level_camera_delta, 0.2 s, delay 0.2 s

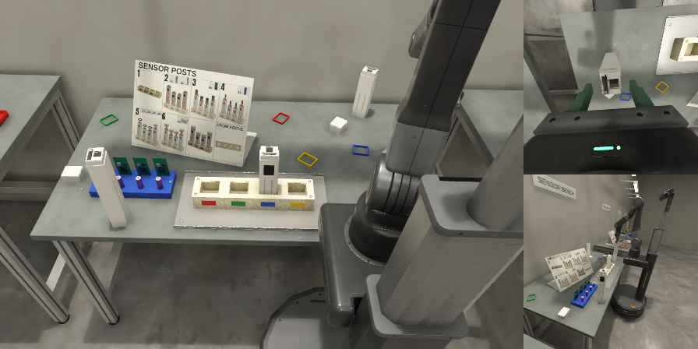R 447 633 801, 0 100 0, -100 0 -2, 68. Base. Camera 926, 1 72 70, 100 -2 0

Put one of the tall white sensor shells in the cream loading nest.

R499530500500499500500 B500500500
